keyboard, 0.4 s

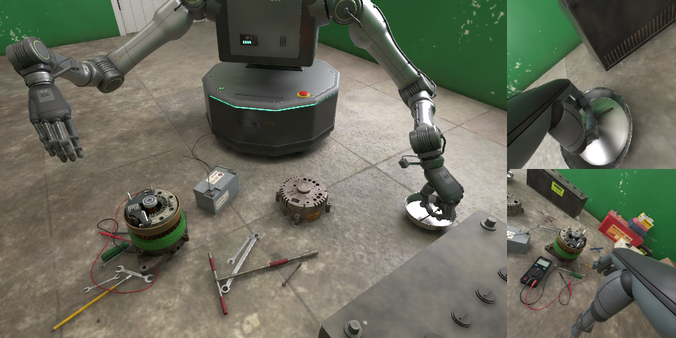R -522 469 736, 1 100 0, 51 0 -86, 114, tips 18 -13 147, 25 124 148, 5 125 149, -15 125 145, -33 123 122. L 547 744 687, -1 100 0, -52 0 86, 0, tips 21 -48 128, 23 -63 130, 8 -53 77, -12 -50 68, -26 -49 62. Camera 761, -2 62 79, 100 3 0

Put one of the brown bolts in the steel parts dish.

L> f1 w1
